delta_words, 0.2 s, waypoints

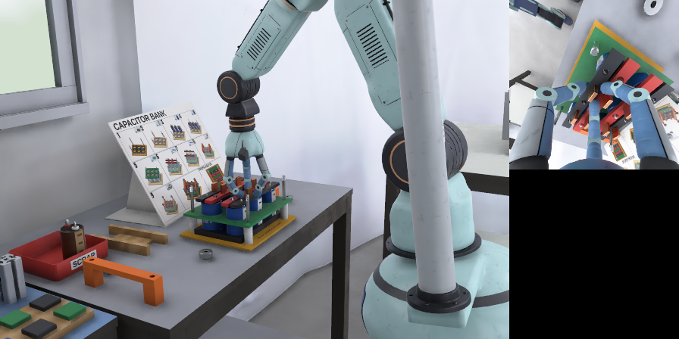R -24 376 1198, 6 100 5, -87 2 50, 27, tips 0 -23 147, 17 10 146, -19 12 146. Base. Camera 493, -1 26 97, 100 2 0

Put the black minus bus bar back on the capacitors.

R right 0 tipaway 0 open 4t500500500i506501502m500500500 B500500500
